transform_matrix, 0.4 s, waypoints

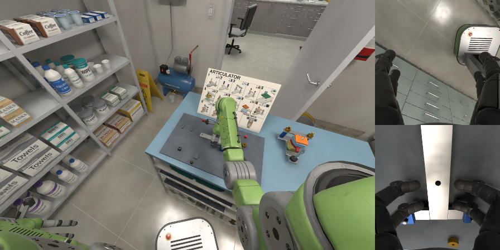R 513 -264 13, -13 3 -99, 81 -57 -13, 46, tips 18 -31 130, 18 31 131, -18 31 131, -18 -31 131. L 202 462 86, 0 0 -100, 0 -100 0, 126, tips 18 74 147, 18 -74 147, -18 -74 147, -18 74 147. Base. Head -10 50. Camera 107 -13 697, 63 -11 -77, -17 -98 0
right matrix: 0.567 0.813 -0.135 0.513 0.822 -0.569 0.026 -0.264 -0.055 -0.126 -0.991 0.013; gripper: 0.046; thumb: 0.018 -0.031 0.130; index: 0.018 0.031 0.131; middle: -0.018 0.031 0.131; ring: -0.018 -0.031 0.131
left matrix: 1.000 0.000 -0.001 0.202 0.000 -1.000 -0.001 0.462 -0.001 0.001 -1.000 0.086; gripper: 0.126; thumb: 0.018 0.074 0.147; index: 0.018 -0.074 0.147; middle: -0.018 -0.074 0.147; ring: -0.018 0.074 0.147
base: 0.000 0.000 0.000
head: -0.174 0.877

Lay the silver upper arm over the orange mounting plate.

right matrix: 0.567 0.813 -0.135 0.514 0.822 -0.569 0.026 -0.264 -0.055 -0.125 -0.991 0.013; gripper: 0.035; thumb: 0.018 -0.025 0.130; index: 0.018 0.025 0.131; middle: -0.018 0.025 0.131; ring: -0.018 -0.025 0.131
left matrix: 1.000 0.000 -0.003 0.202 0.000 -1.000 -0.001 0.462 -0.003 0.001 -1.000 0.086
